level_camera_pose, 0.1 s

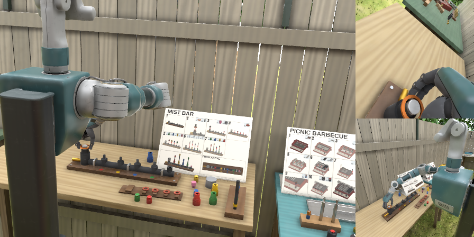R -394 637 1520, 0 100 0, -97 0 22, 38, tips 15 21 124, 24 74 125, 7 75 125, -10 42 56, -22 42 51. Base. Camera 745, 2 30 95, 100 -5 0
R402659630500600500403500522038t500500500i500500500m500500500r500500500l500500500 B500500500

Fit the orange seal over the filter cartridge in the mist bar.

R402660630500600500403500522024t500509499i500497500m500494499
